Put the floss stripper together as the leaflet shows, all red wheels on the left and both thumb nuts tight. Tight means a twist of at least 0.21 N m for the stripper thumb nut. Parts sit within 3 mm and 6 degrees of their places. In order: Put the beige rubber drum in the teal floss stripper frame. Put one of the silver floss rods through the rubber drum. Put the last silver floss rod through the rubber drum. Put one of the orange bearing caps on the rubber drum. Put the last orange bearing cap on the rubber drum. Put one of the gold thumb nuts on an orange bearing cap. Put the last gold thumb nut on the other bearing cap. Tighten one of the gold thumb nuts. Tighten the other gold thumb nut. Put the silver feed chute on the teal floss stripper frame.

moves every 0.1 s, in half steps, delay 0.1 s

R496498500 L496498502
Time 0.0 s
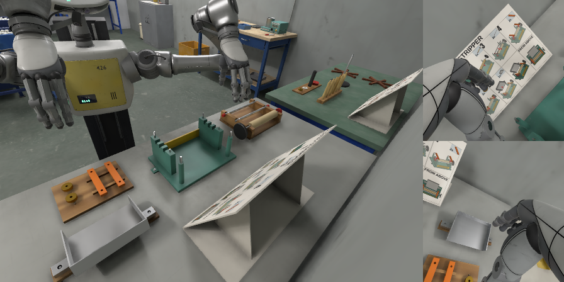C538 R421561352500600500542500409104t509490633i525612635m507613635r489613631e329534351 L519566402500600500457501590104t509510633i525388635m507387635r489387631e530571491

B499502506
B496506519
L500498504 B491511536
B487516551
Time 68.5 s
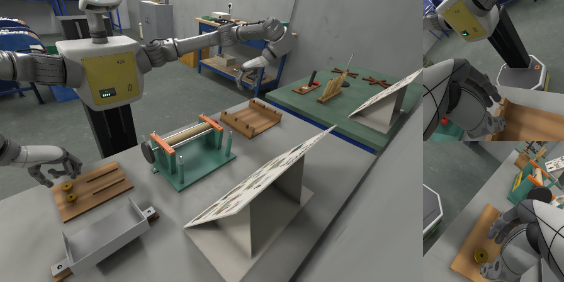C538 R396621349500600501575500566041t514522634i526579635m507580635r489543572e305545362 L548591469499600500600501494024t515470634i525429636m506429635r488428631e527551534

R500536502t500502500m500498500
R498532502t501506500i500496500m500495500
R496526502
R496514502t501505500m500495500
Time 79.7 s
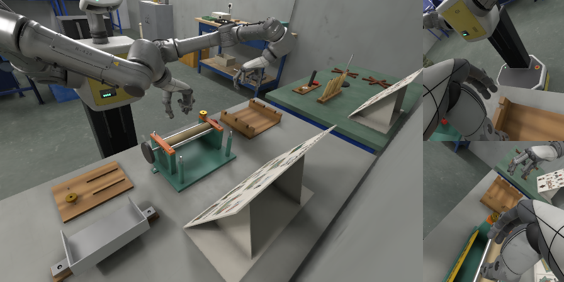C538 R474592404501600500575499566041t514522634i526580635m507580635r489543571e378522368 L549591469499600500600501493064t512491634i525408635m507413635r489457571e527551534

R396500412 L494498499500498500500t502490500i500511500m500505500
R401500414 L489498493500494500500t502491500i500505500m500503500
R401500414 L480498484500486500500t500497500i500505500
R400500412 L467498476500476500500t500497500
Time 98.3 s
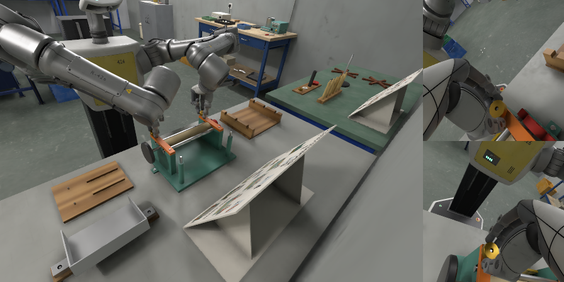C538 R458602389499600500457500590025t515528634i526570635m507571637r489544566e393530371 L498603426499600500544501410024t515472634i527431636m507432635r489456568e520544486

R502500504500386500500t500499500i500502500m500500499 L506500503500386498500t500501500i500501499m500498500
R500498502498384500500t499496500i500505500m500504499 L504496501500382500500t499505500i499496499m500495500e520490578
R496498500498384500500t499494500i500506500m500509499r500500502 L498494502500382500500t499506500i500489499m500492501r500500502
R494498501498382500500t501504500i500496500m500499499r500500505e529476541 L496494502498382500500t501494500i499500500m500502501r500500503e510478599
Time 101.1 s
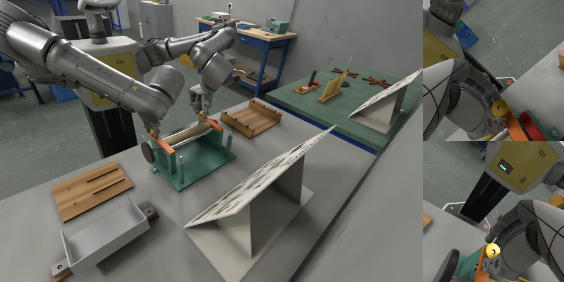C538 R458603389500600501428500570026t515529634i526571636m507572634r489545562e400529376 L498603425500600500572500430026t515472634i525430634m507430635r489455562e521542491

R496498502498384500500t499494500i500507500m500507501r500499504 L499496504498382500500t499505500i500494501m500493500r500501504
R494494503498384500500t500501501i500495500m500504502r500498509 L495494505498384500500t500499500i500500501m500504500r500501509e510478597
R496496500498384500500t501504501i500493500m500503502 L496496502498384500500t500498500m500505500
R496498500496384500500r500500505 L498496500498382500500e494470599
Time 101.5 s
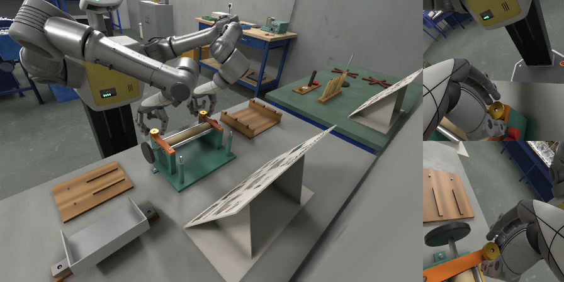C538 R459603389500600501400500501034t514526634i526575636m507577635r489544566e405526382 L499603426500600500600500500034t514476634i525425635m507425636r489457567e523538507

R496498500496382500500t501505500i500494499m500501500 L498498502498382500500i500505500m500505500r500500501e482458595
R496496500498388500500t500504499i499496499m500498499 L496498502498390500500m500505500
R496496500498408500500t501511497i499493498m500494498r500500498e468470500 L494496501496408500500i500505500m500502500e468450554
R496498499498422500500t502517495i498490497m500491498r500500497 L496496500496420499500i500505500m500501499
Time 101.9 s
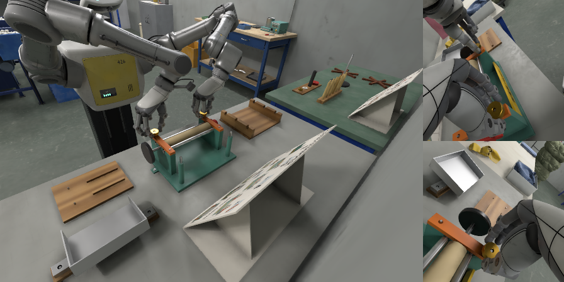C538 R459603390500600500441500419027t515529635i526568636m507577635r489544571e399517385 L499603426500600501559499581026t515474634i525432635m507431637r489457571e518526528

R496498500500432500500t502520494i498490497m500492498r500500497 L498498502498434498500i500505500
R494498501500460500500t502520494i498489496m500494498r500500497 L494498503498462500500t501495499i500502499m500504498
Rt502519494i498488496r500500497 Lt501488497i499504498m500508497r500500498
R496498499500498498500t502519494m500497499r500500497 L498498502t502481495i498507497m499511496r500500497
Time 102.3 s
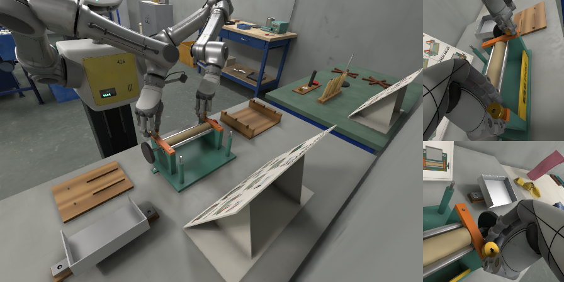C538 R459603391500600499475499403022t515531634i526568636m507570634r489544568e395515383 L499603426500600500525500597024t515473634i526435636m507431636r489457571e513519531

Rt501519494r500500497 Lt501484496r500500497
Rt501519494r500501497 Lt501483496m499512496r500500497
R496498499500508500500t501519494r500501497 L498498500500506498500t501483495i499509497m500512495r500500497
R496498499500536500500t501519494 L498498500500534498500t501483495r500500497e527540493
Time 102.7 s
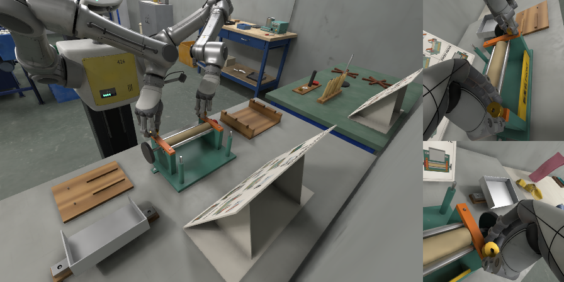C538 R459603391500600499476499403021t515531634i526567636m507570633r489544564e394515383 L499603426500600500524500597021t515471634i525435635m506431636r489456568e513519531

R496498499500562500500t501519494r500501498 L498498500500562500500t501483495m500512495r500500497
R496498499500578500500t501519494e540522513 L500498500500578502500t501482495i498507497r500499497
R494498499500596500500t501519494r499501499 L498498500500596500500t501482495r500499497
R494498499500610500500t501519494r499501499 L496498499500610500500t501483495i498508497r500499497e530554416
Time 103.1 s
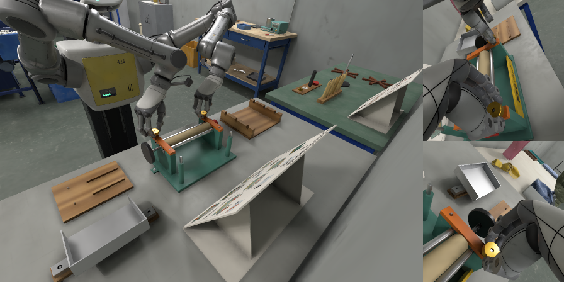C538 R460603390500600499440499420021t515531634i526567636m507570633r489545561e400518385 L500603426500600500559500581021t515471634i526435635m507432636r489456564e519529529

R496498499502616500500t501519494 L496498497502618502500t501483495r500499498
R496498499502616500500t501519494e513542478 L496496497502618502500t500483496e510536386
R494498499502616500500t501518495 L494498497502618502500t500482495r500498499
R494498501500616500500t501518495 L494498497502616500500t500482495e488522389
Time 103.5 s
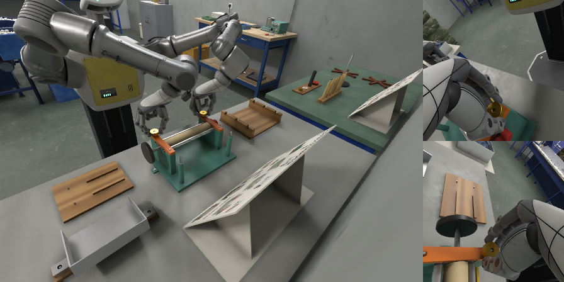C538 R460603390499600499400499492021t515532634i526568636m507570634r488546560e406526383 L499603426500600499600500509021t515471634i526435635m507433636r489455561e524539510

R496498500500616500500t501518495 L494498497502616500500t500481495m500510496e479514396
R494498501502616498500t501513497i498491498m500498500 L492496497502618498500t500487497i499505499m500507498e474506406
R496498500502616498500t500503499i499497499m500499500 L492496497502618498500t500496499i500502499m500502499e474502421
R496498500502596498500t500499500i500500499m500501500 L492496497502594498500t500501500i500500499m499500500r500501500e477496442
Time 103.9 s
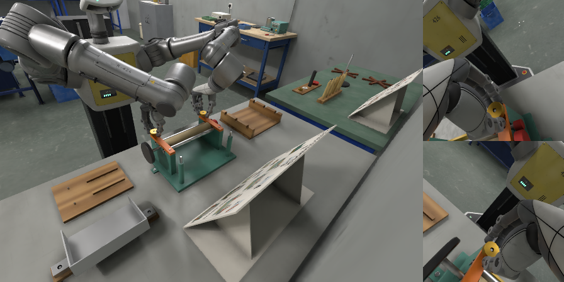C538 R459603389499600499429500571021t515532634i526568636m507570634r488546560e398530374 L500603427499600499571500429021t515471634i526434635m507433636r489453560e521541491

R496498500502512498500i500501500 L492498497502510498500i499500500m500499500e490494481
R496498500502428498500t500499500m500501500 L494498501502428498500t500501500e504494520
R502500504500390500500i500501500e572512541 L502500504500392500500t500501500i499501500m500498500
R503500506500382500500t500497500i500503500m500503500 L504500503500384502500t500503500i500499499m500496500
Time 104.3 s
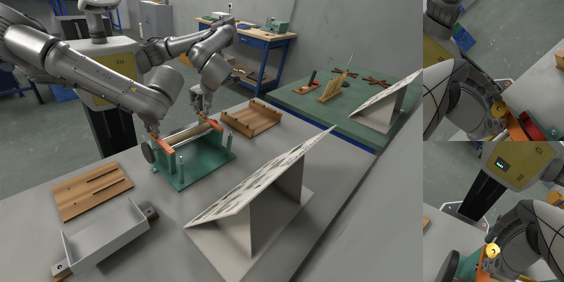C538 R458603388500600500431500573025t515529634i527569636m507572634r488546560e399530374 L498603426500600500569500428025t515474634i526432636m507432636r489454560e520539491

R499498504500382500500t499494499i500508499m500508500r500499504 L500498504500382500500t499507499i500491499m500491499r500501504e516486583
R496496502498384500500t500502500i499496499m500501501r501497511e534480544 L496496502498382500500t500497500i500499500m500504500r500503511
R494496503498384500500t501505500m500498501 L496494500498384500500t501494501i500498501m500505500r500502510
R494498501498382500500t501504500i499495500m500497501 L496496502498384500500t501494501i500498501m500505500e496472599
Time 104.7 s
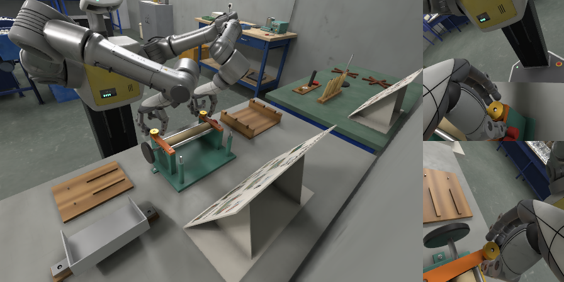C538 R459603389500600501400500505033t515526634i526574635m507578634r489545565e405527381 L499603426500600501600500496034t514477634i526426635m507427635r489456565e522536505

R496498499498382500500t500499500i500501500m500496500r500500502 L498498500498384500500t500500499m500504500e483458593
R496498500498386500500m500496500 L496496500496386500500t501494499i499503500m500504499
R496498500498400500500m500495500e468468502 L494496501496402499500t501487497i499509498m500507497r500500498e463442557
R496498500498414498500m500496500 L496498500496416499500t502480495i499512497m499510495r500500497e449424527
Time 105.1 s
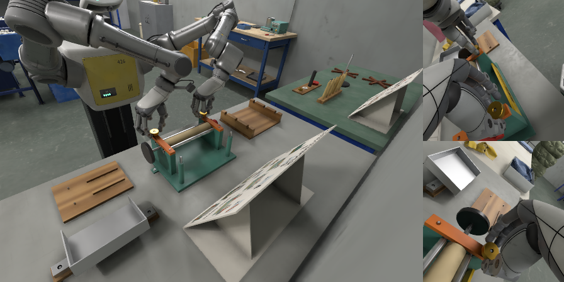C538 R459603390500600501431500427027t515528634i526570635m507572635r489543571e401520384 L500603426500600501568499574028t515473634i526426636m507432636r489456571e518527525

R498498498498436498500m500495500 L496498500498436500500t502480495m499511495r500500497
R498498498500492498500t500502500m500499500 L494496501498492500500t501481495m499512495r500500497
R498498500500546500500t501509498i499496499m500498498r500500499 L496498500498548498500t501482495r500500497
R502500502500574500500t501516496i499493498m500495497r500500497 L500498502498574500500t501481494r500500497e548574480
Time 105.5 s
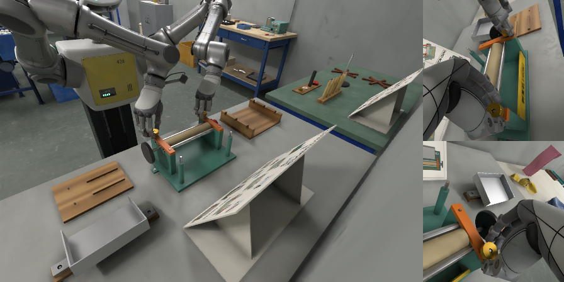C538 R459603390500600500465500406026t515527634i526570635m507568635r489543571e396516383 L499603426500600500535500594021t515471634i525434634m506432636r489456568e512517529

R500500500500594500500t502519495i499492498m499492497 L498498502500594500500t501481494r500499497
R496498499500608500500t501516496m499490496r500500497e540538501 L496498499500610500500t501483495r500499497e537560421
R496500499500614500500t501516496i498492498r500500497 L496498497500616502500t501483495r500499497
R496498499500616500500t501517496r500500497 L496498497500618502500t501483495r500499497e512542390
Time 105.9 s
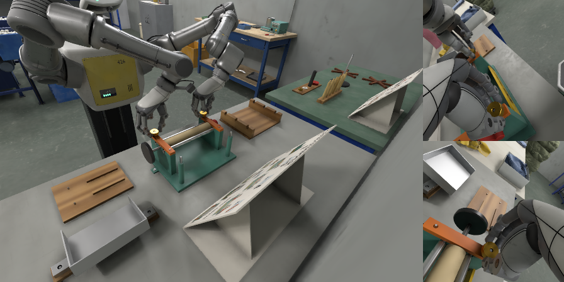C538 R459603390500600499409500458021t515531634i526568635m506568635r489543568e405524384 L500603426500600499591500543021t515470634i526433634m507432636r489455563e522534516

R496498499502616500500t501516496m500491497r500500497 L494498497502618500500t501482495
R496500499502616500500t501516496i499491498r500501497e486532466 L491498495502618498500t501482495r500499499e490526388
R496498499500616500500t500516495r500501497 L491498495502618500500t501482495r500499499e481516396
R494498499500616498500t500512497i499493498m500493498r500500498 L492498497502616500500t501486496i499503499m500509496e478516406
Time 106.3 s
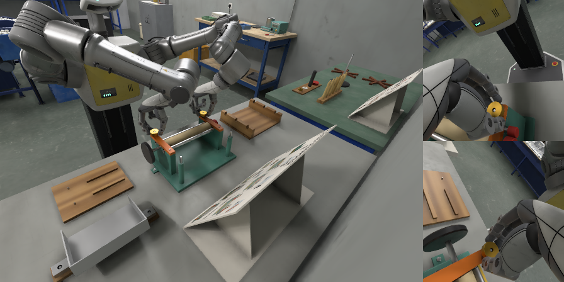C538 R459603389499600499409499542021t515531634i526569635m506568635r489544564e402529377 L500603426500600499591500458022t515470634i526433634m507432636r489454561e521539495

R494500499502618498500t500504499i499498499m500498499r500499501 L491498495502618498500t500495499i500501500m500503499e478514420
R496498499502602498500t500499500i499501500m500501500r500499502 L489498495502602498500t500501500i500499500m499500500r500501501e478504440
R496498499502520498500 L490498497502520498500m499500500e489496477
R496500500502434498500t500499500i500501500m500501500 L494498501502434498500t500501500m500499500e504494518
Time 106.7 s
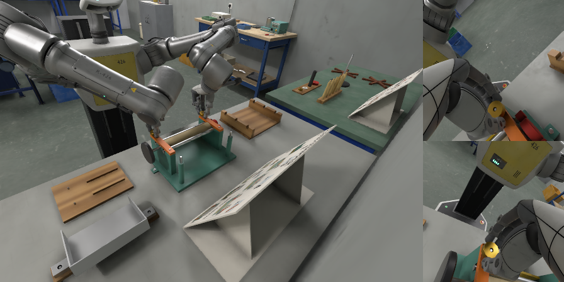C538 R458603389499600499459500591023t515530634i526569635m506569635r489543564e391528370 L499603426499600500541500409024t515471634i526431635m507431636r489454560e518540485

R502500502502394500500t500499500i500501500 L504500503500394500500t500501500i499501499m500498500
R502500504500386502500t500497500i500504500m500502499 L504500503500386500500t500503500i500498500m500496500e518490564
R498498502498384502500t499494500i500507500m500507499r500500502 L500498502500384500500t499506500i500493501m500492500r500501503
R494496503498384500500t500502500i500498500m501501500r500500507e536480546 L496494502498384500500t500498500i500496501m500504499r500502510e511480591
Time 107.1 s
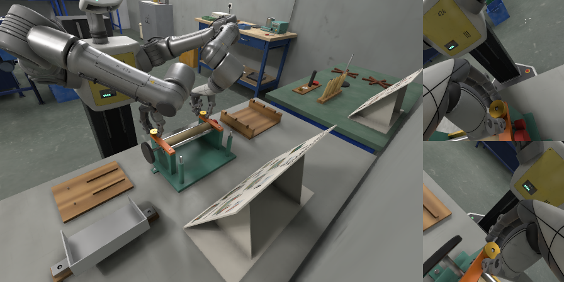C538 R459603389500600501408499539029t515527634i525572635m506572635r489543564e404530378 L499603425500600501593500462029t515474634i526429634m506428636r489455561e521537499

R494496503498384500500t501505500m501501500 L496496502496384500500t501494500
R496498500498382500500m500501500 L496496502496384500500t501494500i500499500m500506499e496470599
R498498500498384500500t500501500i500495500 L496496502498384500500t500499500i500499500m500505500
R496496500498386498500t500499500i500495500e473460509 L496496500498386500500t500496499i500501500m500501500e470446580
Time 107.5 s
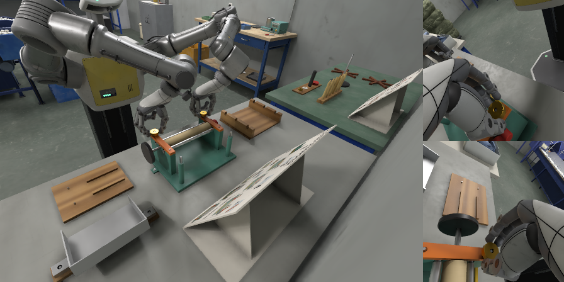C538 R459603390500600501407500464027t515529634i525570635m507575635r489543571e405524383 L499603425500600501593499536028t515473634i526426635m507432635r489457571e521532515

R494496501498402498500t500504499i500498499m500499500 L494496501496402500500t501490498i499505499m500505498r500500498
R494496501498418498500t501512497i499496498m500495499r500501498 L494498501496420499500t502482495i499508498m500508496r500500497e451426526
R498498500498430500500t502519495i499493497m500492498r500500497 L494498501498432498500t502480495i499508498m500509496r500500497
R496498499500478500500t502519495i499492498m500492498r500500497 L492498501498478498500t502481495m499510496r500500497e477468495
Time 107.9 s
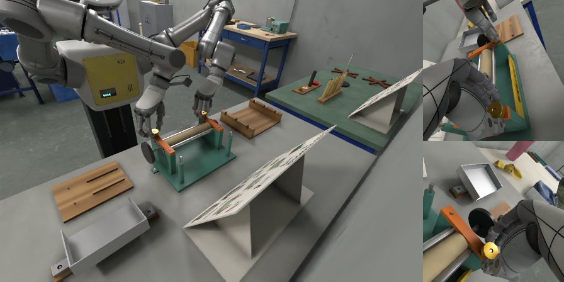C538 R459603391500600500461500408025t515530634i526569635m506573634r489544570e396516383 L500603426500600500538500593023t515471634i525431634m507432635r489457569e509513527

R496498497500536498500t501518495i499490497r500500497 L492498501498538498500t501482495m499511495r500500497e538554501
R500498498500570500500t501518495r500500497 L498498500500572500500t501482495r500500497e562588492
R498498498500592500500t501518494i498491497m500498499r500500497 L496498500500592500500t501481495r500499497
R496498497500608498500t501517495r500500497e539536503 L494498499500608500500t501483495m500512495r500499497e542570432
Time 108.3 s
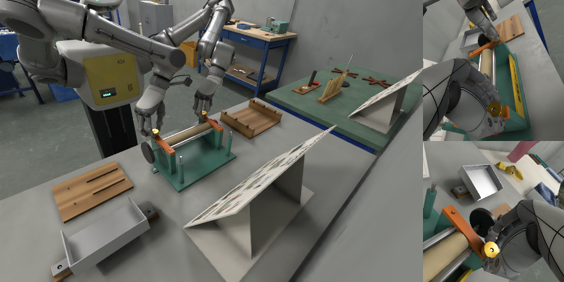C538 R459603391499600500444499417021t515531634i527568635m506570634r489544567e400518384 L500603426500600500555500583022t515470634i525432634m506432635r489457565e515522527

R496498497500614500500t501517495r500501497 L494498499500616500500t501482495r500499497
R494498497500616500500t501517495r500501497 L494498499500618502500t501482495e515544393
R494498499500618500500t501517495r500501497 L494498497502618502500t501482495r500499498
R494498499500618500500t501517495i498490497r500501498e488532465 L494498497502620500500t501482495e494528388
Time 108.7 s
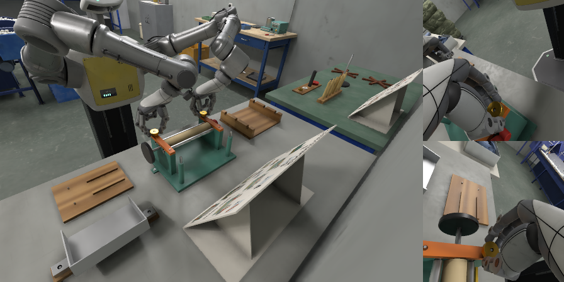C538 R460603390499600499400499496021t515532634i526569635m506570633r489545562e405528381 L500603426500600499600500506022t515470634i525432634m507432635r489455562e522536506

R494498499500618498500t501517495 L492498497502620500500t501482495r500498499
R494496499500618498500t501514496i498491497r500501499 L492498497502618500500t501485496m499510496e476510404
R494498499502618498500t500506499i499496499m500499500 L492498497502618498500t500494499i500501500m500504499r499500500e472502419
R494498499502610498500t500499500i500500499m500501500r500499500 L490496497502612498500t500501500i500501500m501500500r500501501e472496437
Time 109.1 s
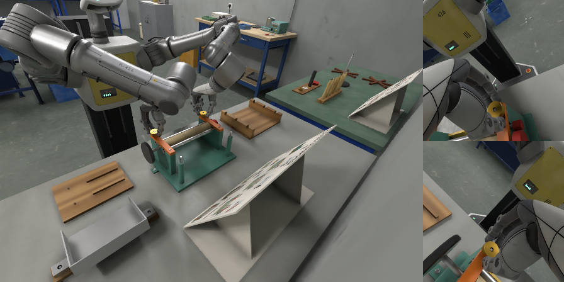C538 R459603389499600499425500566021t515532634i526569635m506570633r489546561e399530374 L500603426499600499576500435022t515470634i525432634m507432635r489454560e520538491

R494498501502540500500i500501500r500499501 L490498499502540500500i500499500m500499500e478482468
R496498500504448500500t500499500m500501500 L494498501502448498500t500501500e497484508
R502500504502398500500i500502501 L502500502500398498500t500501500m499498500
R505498505500386500500t500498500i500503500m500502500e568502548 L504500503500386500500t500502500i500499500m500497500
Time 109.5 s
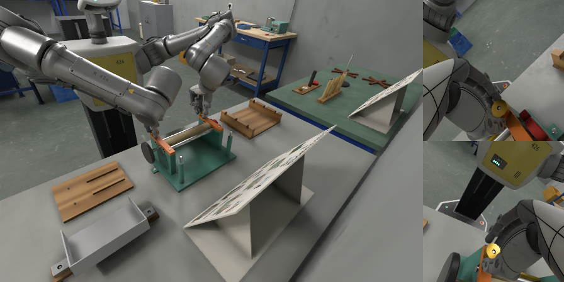C538 R458603388500600500444499583025t515529634i526570635m506572634r489545561e394530371 L498603426500600500557500418025t515472634i526430634m507431636r489454561e516535486

R500496504498384500500t499495499i500507500m500506500r500499502 L500498504500384502500t499505500i500493500m500493500r500501502
R494496503498384500500t500501500i499498500m500504502r500498510 L497496504498384500500t500499500i500496501m500502500r500502510e528510595
R494496503498384500500t501504500i499495500m500503501r500499510 L496496502498384500500t501494500i500501501m500506500
R496498500498384500500t501504501i500495500m500502501r500500507e506466532 L498496502498386500500t501494500i500502501m500506500
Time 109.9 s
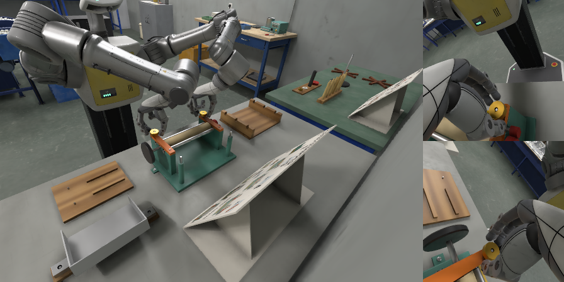C538 R459603389500600501401500511033t515526634i526574635m506576634r489543565e405528380 L499603426501600501599499490033t514475634i525425634m507426636r489456565e521535503

R496498500498384500500t500499500i500495500 L496498500498386500500t500499500i500504501m500505500
R496496500498386498500t500502500i500499500m501500500 L494498503496386500500i500504500m500501499e477458588
R496496500498398498500t501510498i499496499m500496499r500500498 L492496503496396500500i500506500
R496496500498412498500t501517496i499493497m500492498r500500497 L494496501496412499500i500506499
